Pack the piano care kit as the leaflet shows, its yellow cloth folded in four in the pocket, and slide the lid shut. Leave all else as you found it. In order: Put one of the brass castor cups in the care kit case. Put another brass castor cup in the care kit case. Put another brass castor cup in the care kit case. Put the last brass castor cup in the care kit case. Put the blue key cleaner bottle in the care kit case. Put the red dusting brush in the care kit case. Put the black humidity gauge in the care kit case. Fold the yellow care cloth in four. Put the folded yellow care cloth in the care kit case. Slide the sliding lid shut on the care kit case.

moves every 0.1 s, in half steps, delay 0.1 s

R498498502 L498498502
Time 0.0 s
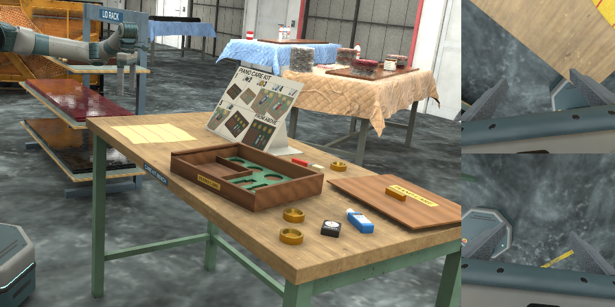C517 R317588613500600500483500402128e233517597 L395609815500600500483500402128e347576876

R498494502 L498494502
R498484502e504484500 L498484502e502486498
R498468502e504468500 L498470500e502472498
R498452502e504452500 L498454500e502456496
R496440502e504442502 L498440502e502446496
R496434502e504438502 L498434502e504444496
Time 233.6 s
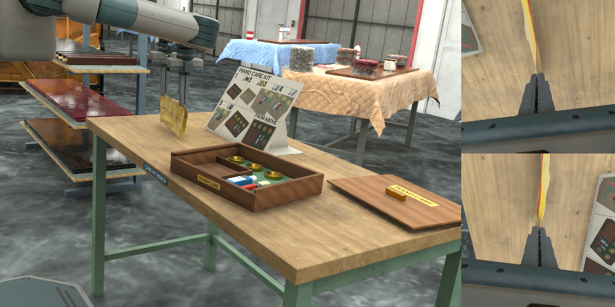C517 R465601726502600501591498542002e480526642 L441601771501600501411502454002e361516796

R470518481505500488500e503508490 L471520483505500488500
R467518483507498487500e503506492 L470520481505500486500
R467520483507498485500 L466522479507500485500
R466522481507500485500 L462524480507500485500
R464524480509500485500 L462526478510500483500
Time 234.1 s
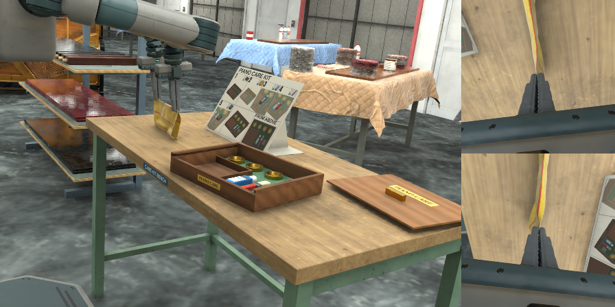C517 R459605723510599505590488542002e480527640 L435605769509599505412511454002e354519799

R464524479510500483500 L464526480510500481500
R464526479510500481500 L464528480510500481500
R462530476510500479500 L466528481510500481500
R462530476510500479500 L466530481510500481500
R464530479510500479500 L466530479512500479500
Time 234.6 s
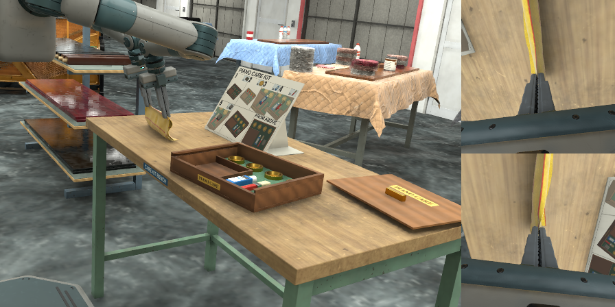C517 R450612718525596513587472541002e479532639 L427612764524596513415527455002e344524801

R464530479512500479500 L462530478512500477500
R464532477512500477500 L462530476512500475500
R464532477514500475500 L464528479513500473500e458542496
R462530476513500473500 L464528477515500473500e460546494
R464528479512500475500 L464528479512500475500
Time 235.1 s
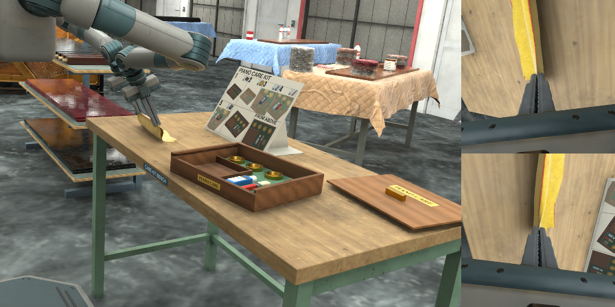C517 R444618715539590520581456538002e476540642 L420618761539590521421544458002e334533802

R466528481512500477500 L464528479512500479500
R465528483512500479500 L468528481512500479500
R468528481510500479500 L470526479512500479500
R469522483510500481500 L470522481510500481500
R473518485510500483500 L471518483510500483500
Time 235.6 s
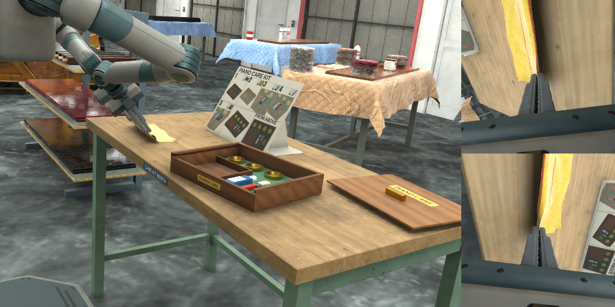C517 R436625710555578528571438533002e468551647 L412625756554579529430561463002e326544799

R477514488507500487500e474524520 L477514486507500485500
R483512490507500489500 L481512488507500489500
R487508491505500490500 L485508491505500490500
R491506491 L489504493505500492500
R495502493502500496500
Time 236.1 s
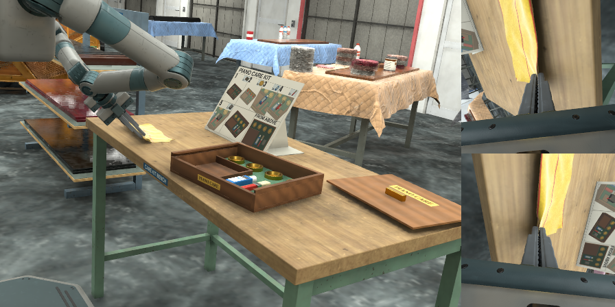C517 R431628709562572532565430529002e463557651 L408628754561572533436569466002e320551797

hold
hold
hold
R500498498500500500515 L500498496500500500514
R500498498500500500511 L500498496500500500511
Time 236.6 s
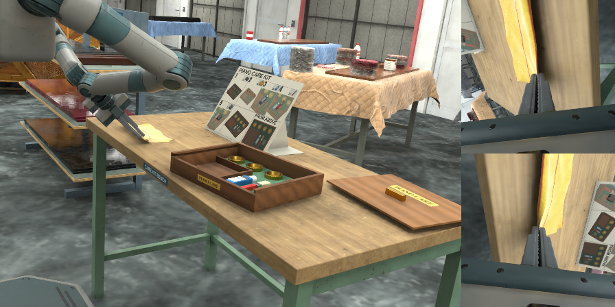C517 R431628708563570533564429529002e462558651 L407628754563571533438571467004e319552796

hold
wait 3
R494496495 L494496495
R489494493 L491494493
R483492488 L485492491
R479490486 L481488488
